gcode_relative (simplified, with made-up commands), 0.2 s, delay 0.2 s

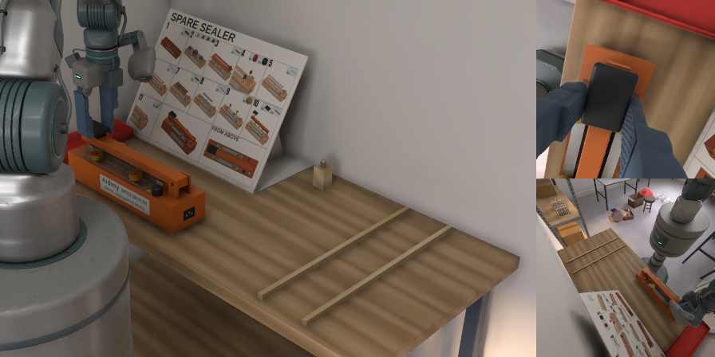R 414 433 116, 0 0 -100, 99 13 0, 38. Base. Camera -418 -1043 895, 58 67 -47, 77 -64 4

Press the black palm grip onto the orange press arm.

G91 G1 X-0.2 Y-0.3 Z0.3 A0.0 B0.0 C0.0 S29.2
